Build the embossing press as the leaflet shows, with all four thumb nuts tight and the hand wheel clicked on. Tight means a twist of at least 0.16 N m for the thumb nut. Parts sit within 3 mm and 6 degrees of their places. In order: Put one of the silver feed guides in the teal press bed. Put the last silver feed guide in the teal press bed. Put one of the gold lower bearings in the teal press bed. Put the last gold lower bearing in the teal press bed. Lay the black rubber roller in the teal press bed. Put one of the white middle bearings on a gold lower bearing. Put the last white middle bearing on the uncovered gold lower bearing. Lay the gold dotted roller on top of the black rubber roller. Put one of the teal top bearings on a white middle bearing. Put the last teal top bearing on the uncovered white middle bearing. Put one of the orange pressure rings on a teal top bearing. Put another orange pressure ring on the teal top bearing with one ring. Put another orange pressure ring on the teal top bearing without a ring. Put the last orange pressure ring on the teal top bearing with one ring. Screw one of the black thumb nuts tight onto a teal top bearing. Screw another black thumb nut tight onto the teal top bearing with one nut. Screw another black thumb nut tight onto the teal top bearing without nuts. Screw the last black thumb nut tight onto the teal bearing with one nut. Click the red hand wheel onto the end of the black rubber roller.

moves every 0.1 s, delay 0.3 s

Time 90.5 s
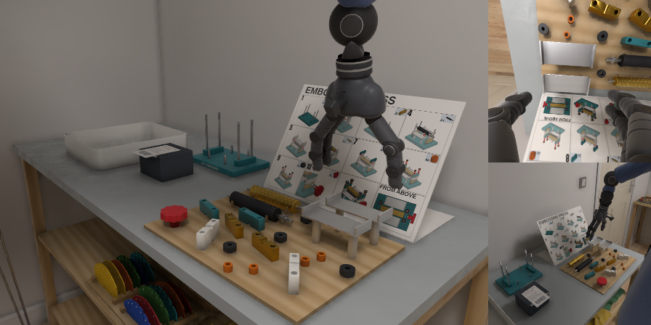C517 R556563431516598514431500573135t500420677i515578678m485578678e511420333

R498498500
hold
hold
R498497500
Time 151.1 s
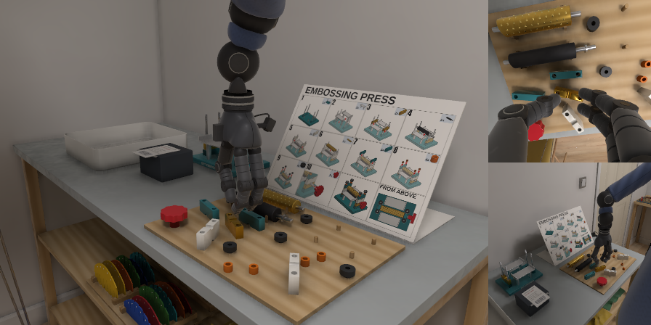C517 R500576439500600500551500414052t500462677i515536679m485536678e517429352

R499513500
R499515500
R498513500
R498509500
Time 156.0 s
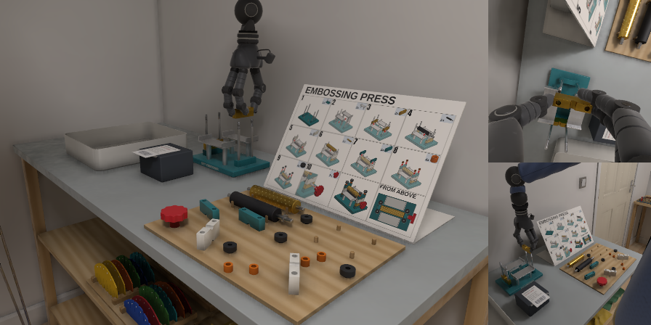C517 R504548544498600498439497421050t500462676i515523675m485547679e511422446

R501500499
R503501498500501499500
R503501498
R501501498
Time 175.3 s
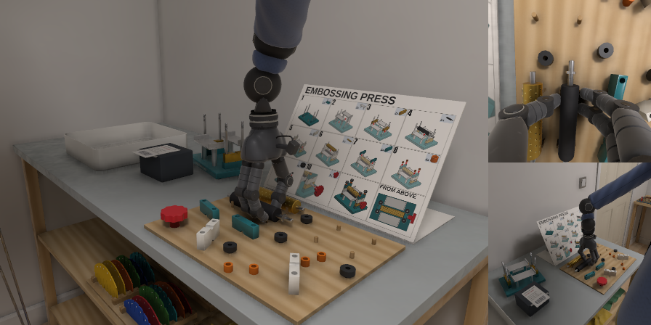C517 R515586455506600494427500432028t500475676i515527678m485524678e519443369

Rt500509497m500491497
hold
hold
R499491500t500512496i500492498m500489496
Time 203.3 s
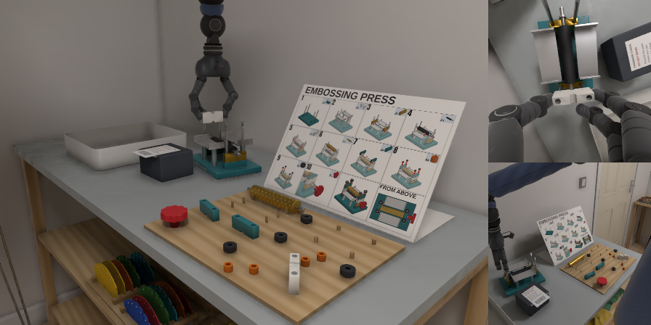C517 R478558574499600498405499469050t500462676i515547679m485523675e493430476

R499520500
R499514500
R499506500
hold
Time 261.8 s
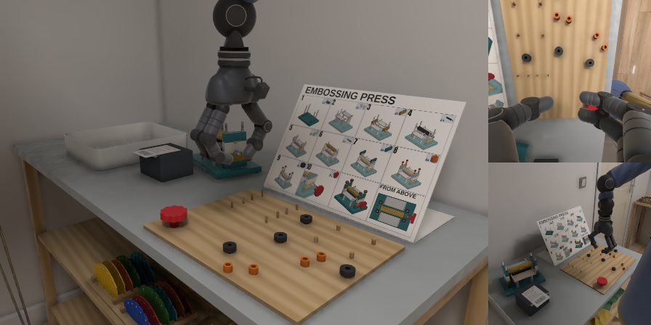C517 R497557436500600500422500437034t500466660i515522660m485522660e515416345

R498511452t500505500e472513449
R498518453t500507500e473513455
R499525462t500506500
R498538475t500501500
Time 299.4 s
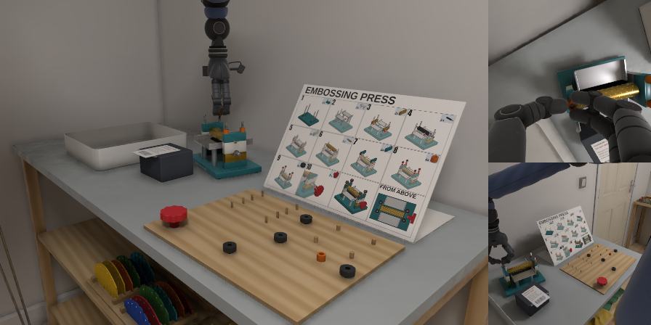C517 R482559575502600497520497402002t500486658i515510660m485510660e491431478

R498504500
R498504500
R498504500
R499504500t500501500m500498499
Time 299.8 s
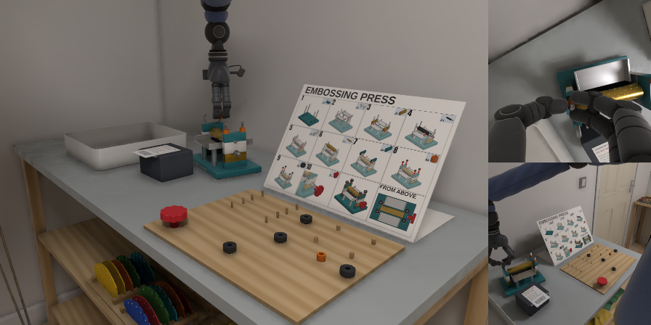C517 R482562575502600497520497402002t500486658i515510660m485510660e490433478

R499503500
hold
hold
hold
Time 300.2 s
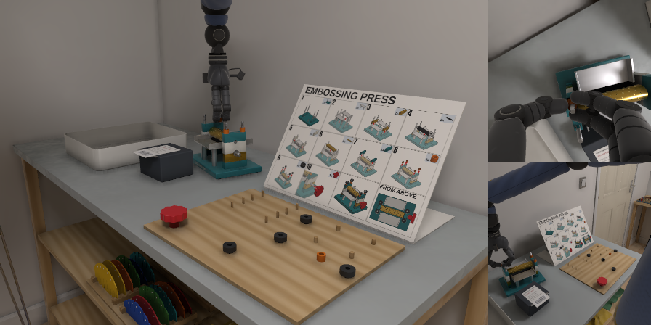C517 R483564575502600497520497402002t500486658i515510660m485510660e490434479

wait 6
R498499500t500501500m500499500
Rt500499500i500501500m500501500
Rt500498500i500502500m500502500
Rt500497500i500504500m500503500
Rt500496500i500505500m500504500
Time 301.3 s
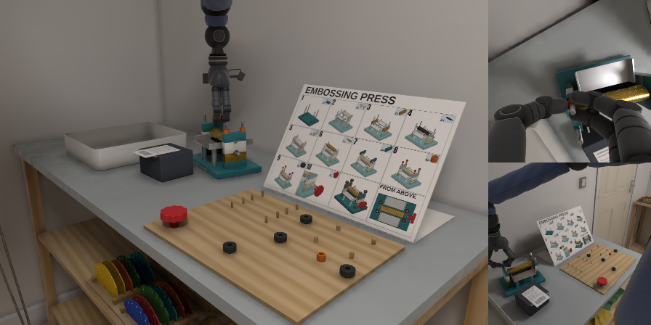C517 R482564575502600497520497402002t500486658i515510660m485510660e490434479

Rt500495500i500507500m500508500
Rt500497500i500507500m500509500
Ri500504500
Rm500502500
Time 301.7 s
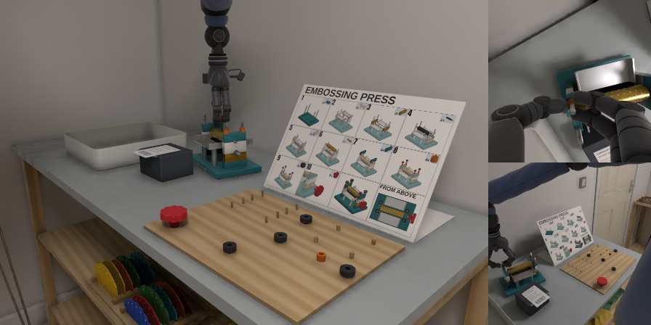C517 R482564575502600497520497402012t500481659i515516660m485515660e490434479

R499498500m500499500
R499485498500501500500i500499500
R500467495500502500500e507478496
R506463481500504500500e516467485
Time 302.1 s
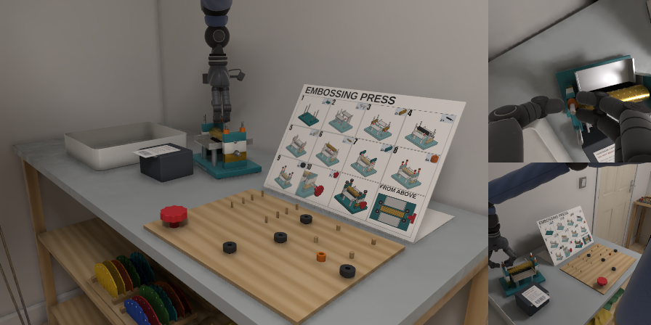C517 R482563575502600497520497402018t500480658i515520660m485520660e490434479

R511472464500505500500e524472471
R514484453500505501500
R517494449500504501500
R517501448499504501500
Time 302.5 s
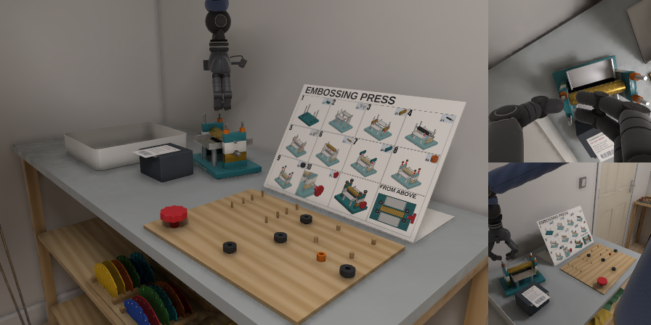C517 R486550564502600498514498401017t500480658i515519659m485519659e498422470

R516502449499504501500
R515503449499504500500
R514503449499504500500
R515503449500504501500
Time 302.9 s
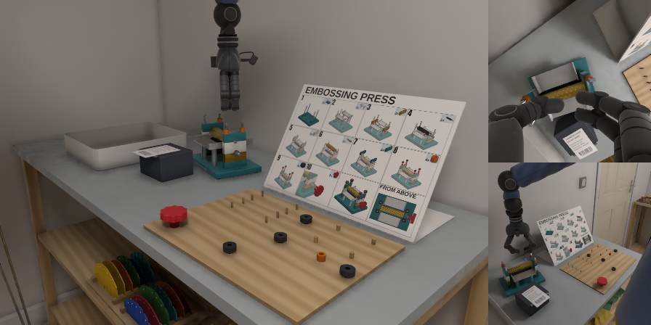C517 R494550541501600498507498400017t500480658i515519659m485519659e510420448

R515503449500504501500e515500452
R516503449499504500500e511498454
R516502449499504500500e510500452
R516502450500505500500e508500452
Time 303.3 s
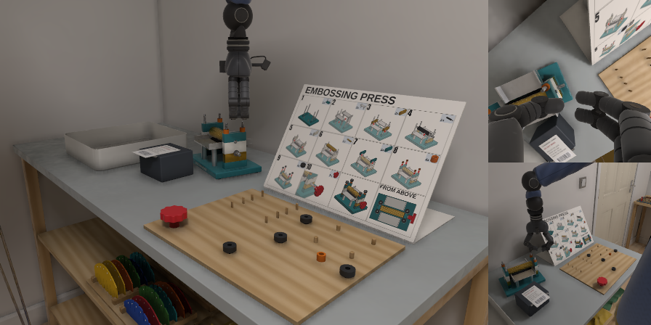C517 R501553518501600499501499400017t500480658i515519659m485519659e518420426

R514505449500504501500e506507449
R515502450500504501500e504508447
R515504448499504500500
R516502450500504500500
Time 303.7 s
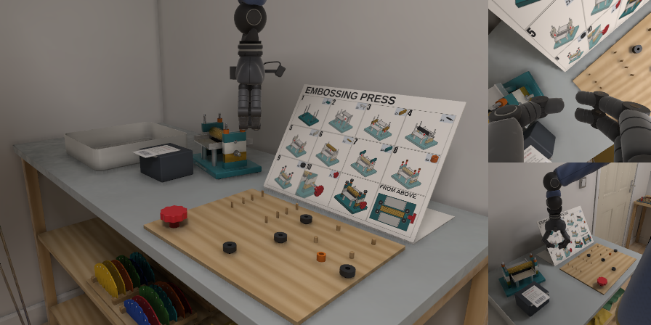C517 R508554498501600499495499400017t500480658i515519659m485519659e522420404

R516502450500504500500
R515502449500505500500
R515502450500505500500
R515503449500504500500e493497455
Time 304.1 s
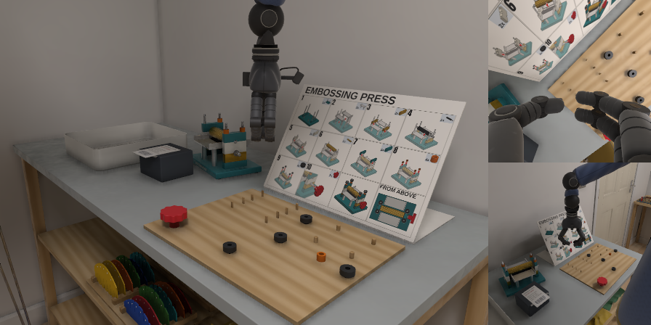C517 R516556475500600499489499401017t500480658i515519659m485519659e522422380

R515503449499504500500e491498454
R516502450500504500500e489500455
R516502449500504500500
R515504449500504500500
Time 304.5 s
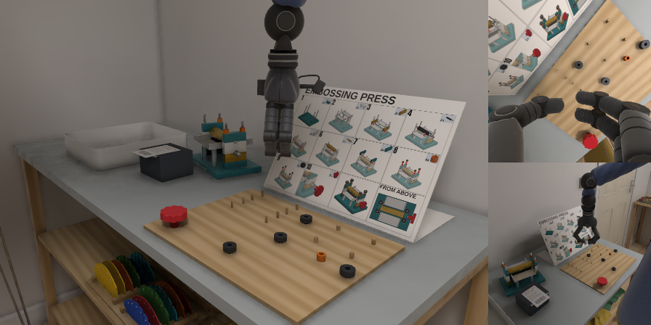C517 R523558452500600499482499402017t500480658i515519659m485519659e519421358

R515504450500504500500
R514509451500504500500
R514514452500504500500e486504470
R512525461500505499500e490506480
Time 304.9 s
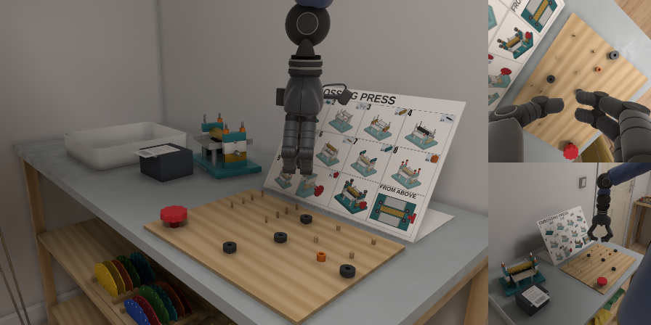C517 R531560430500600500476500403017t500480658i515519659m485519659e512421338

R508537474500505499500
R503543486
R500541495500502499500
R499527500500501499500
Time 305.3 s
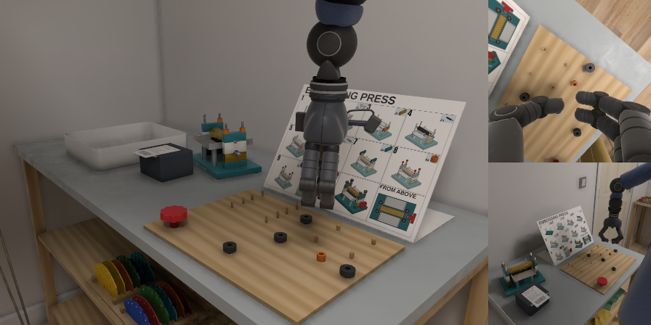C517 R537572413499600500469500405017t500480658i515519659m485519659e508424329

R498510501
hold
hold
hold
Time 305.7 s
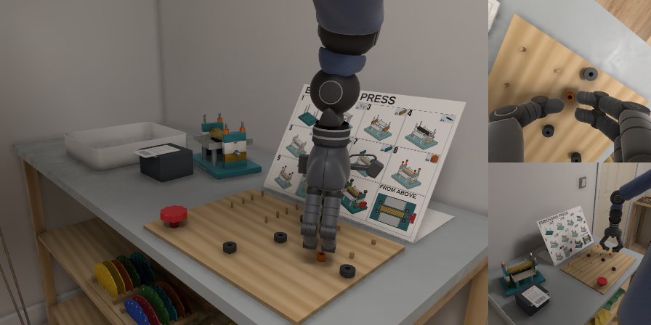C517 R538585411499600500468499405017t500480658i515519659m485519659e509430332

hold
hold
R499498501
hold
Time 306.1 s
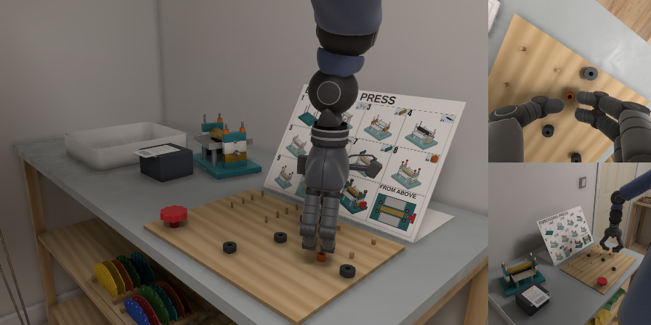C517 R537584411500600500468500405017t500480658i515519659m485519659e509430332

hold
R499504500
R499511500
R498515500
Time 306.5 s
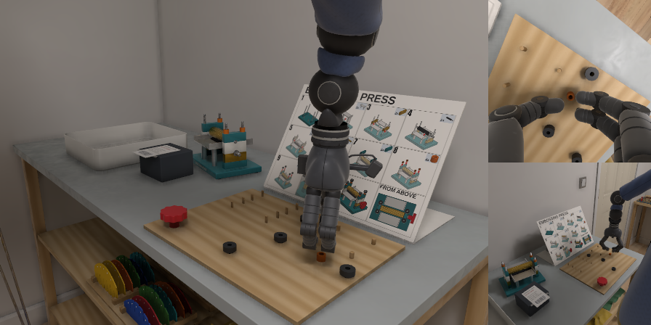C517 R537585412500600500468500405017t500480658i515519659m485519659e509430332

R498514501
R499510500
R498507500e502504506
R498503500e502501505
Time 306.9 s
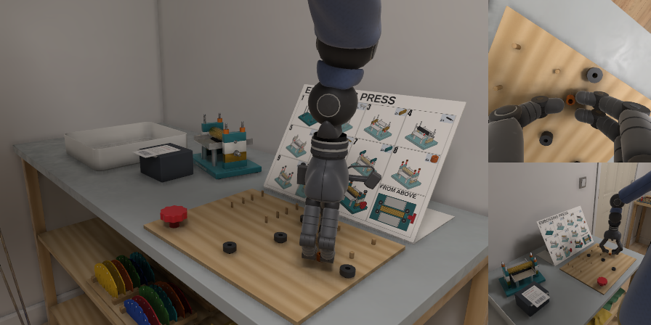C517 R538591412500600500468500405017t500480658i515519659m485519659e510433335

hold
hold
Rt500499501
hold
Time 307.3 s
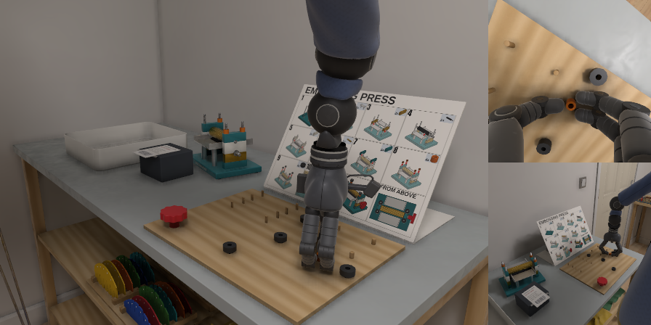C517 R537593412500600500468500405016t500480658i515519659m485519659e510433336

hold
R498499499
hold
Rt500499501
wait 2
Rt500505500i500496500m500496500
hold
Ri500496501m500496501
Rt500503500i500496500m500496500
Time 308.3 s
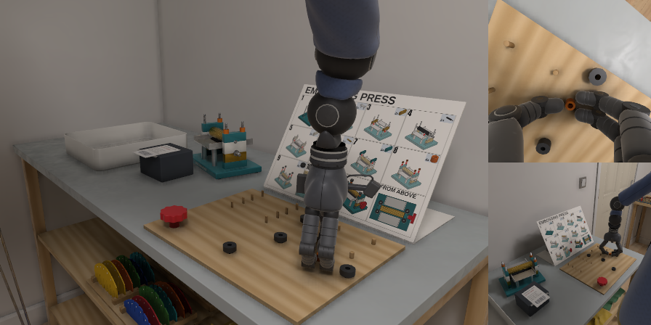C517 R537593411500600500468500405016t500480659i515518660m485519660e510433335

Rt500503500i500496500m500495500
Rt500503500i500495500m500495500
Rt500499500i500495500m500495500
Rt500498500i500495500m500495500
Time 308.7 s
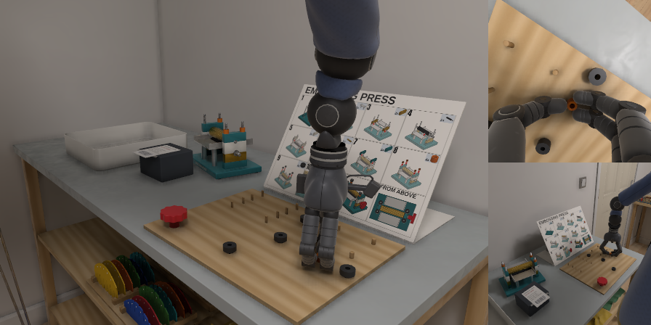C517 R537593411500600500468500405006t500485658i515513660m485514660e510433335

R499499501t500500499i500500499m500499500
Rt500503499i500500499m500499499
Rt500504499i500499499
Rt500504499
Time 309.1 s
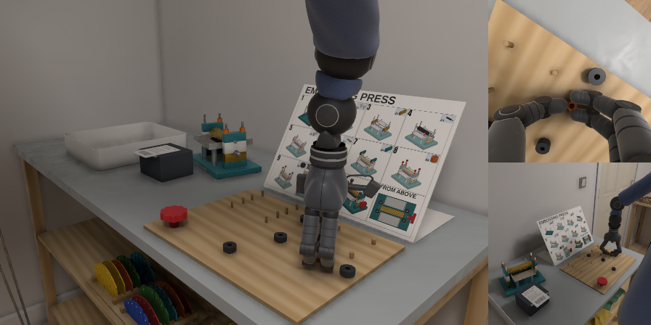C517 R537593411500600500468500405003t500484658i515509660m485510660e510433335

Rm500498499
hold
hold
R499491500
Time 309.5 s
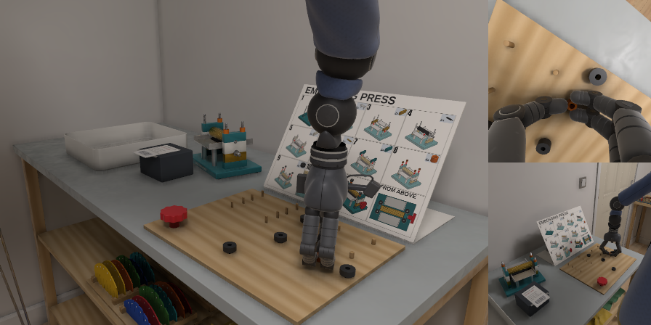C517 R537593411500600500468500405002t500486658i515510660m485511660e510433336

R498482501
R497473505500498500500
R494467511500496500500
R488466524500496500500
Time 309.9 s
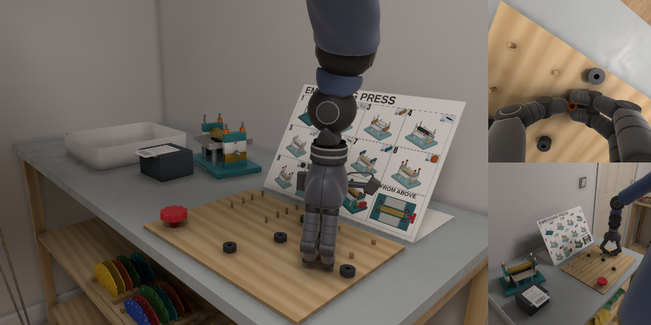C517 R537590411500600500468500405002t500486658i515510660m485511660e510432334

R484469535500495500500
R481475543499495500500e512495527
R480481547499496500500e514497534
R479486548500496500500e514497538
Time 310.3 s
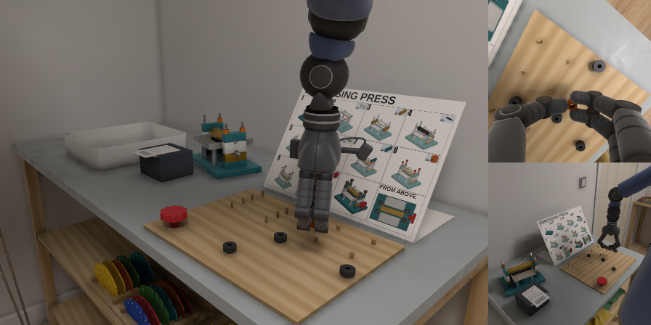C517 R533576421500600501475501403002t500486658i515510660m485511660e511427335

R478488548500496500500e513500540
R477489548500496501500e511504539
R478489548500496501500e510504540
R478489547500496500500e509502542
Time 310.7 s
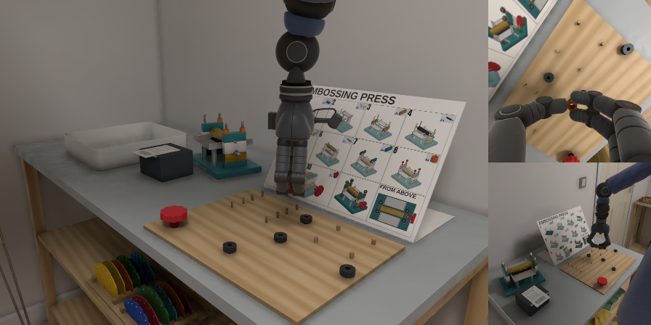C517 R524569442501600500481500402002t500486658i515510660m485511660e517425351

R478489548500496500500e508501543
R478489548500496500500e507499545
R478489548500496500500
R478488548500496500500
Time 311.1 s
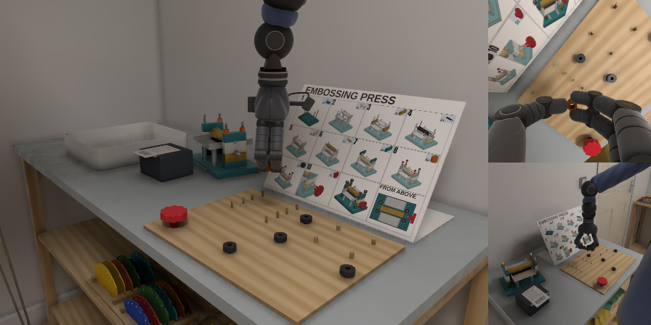C517 R515565463500600500487500401002t500486658i515510660m485511660e521426370

R478488548500496500500
R478489548500496500500
R478489548500496500500e498499548
R478489548501496500500e496498548
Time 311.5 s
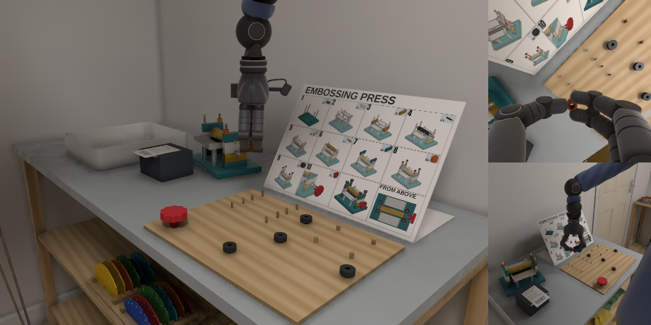C517 R505560485500600500493500400002t500486658i515510660m485511660e522426391

R478489548501496500500e495497545
R477489548501496500500e493499545
R478489548500496499500
R478488548500496499500
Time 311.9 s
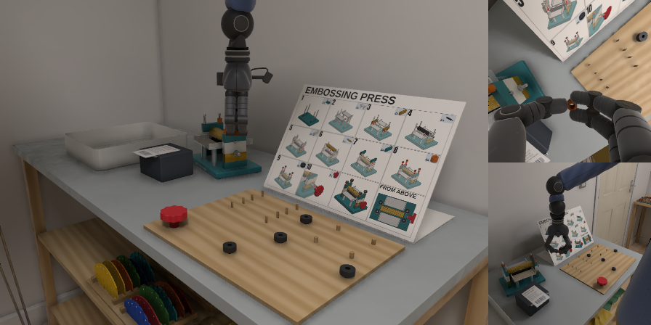C517 R496556507500600500499500400002t500486658i515510660m485511660e521424413

R478489548501496500500
R478489548501495500500
R478489547500495499500
R478489547500497499500
